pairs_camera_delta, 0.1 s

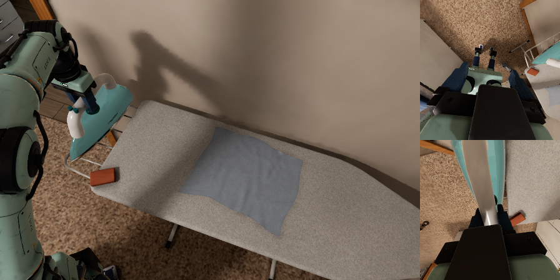R -357 -102 703, -8 50 86, 94 31 -10, 34. L -658 -24 440, -7 51 86, 89 -36 28, 94. Camera 1596, 7 -51 -86

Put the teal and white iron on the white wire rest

R: position x=-5 y=+14 z=+24 rotation rx=+0.0 ry=-0.1 rz=-0.3 grip=-10 | L: position x=+0 y=+1 z=-1
